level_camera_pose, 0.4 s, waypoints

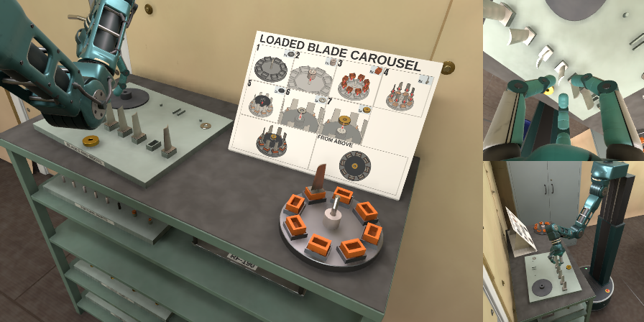R -320 403 813, 0 100 0, 95 0 -32, 31, tips 0 -23 152, 20 12 152, -21 12 152. Base. Camera 523, 2 59 80, 100 -4 0
R420601453500600500595500468031t500500500i500500500m500500500 B500500500

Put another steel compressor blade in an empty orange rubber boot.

R419608453500600500595500469031i500501500m501500500
